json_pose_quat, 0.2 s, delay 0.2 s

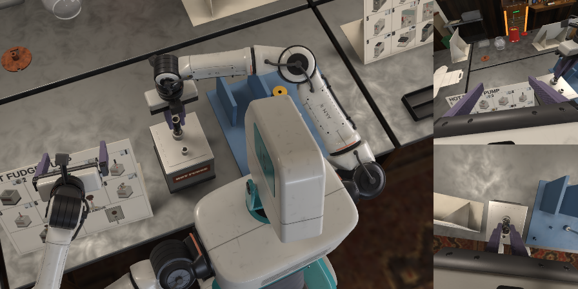R 449 76 251, 0 0 -100, -7 -100 0, 23. L 404 352 387, 78 -16 -61, -20 -98 0, 128. Base. Camera -189 240 1460, 39 -18 -90, -42 -91 -1
{"right": {"position": [0.449, 0.076, 0.251], "rotation": [0.000, 0.999, -0.037, 0.000], "gripper": 0.023}, "left": {"position": [0.404, 0.352, 0.387], "rotation": [0.045, 0.893, -0.089, 0.439], "gripper": 0.128}, "base": [0.000, 0.000, 0.000]}

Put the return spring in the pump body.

{"right": {"position": [0.449, 0.076, 0.246], "rotation": [0.001, 0.999, -0.037, 0.000], "gripper": 0.017}}
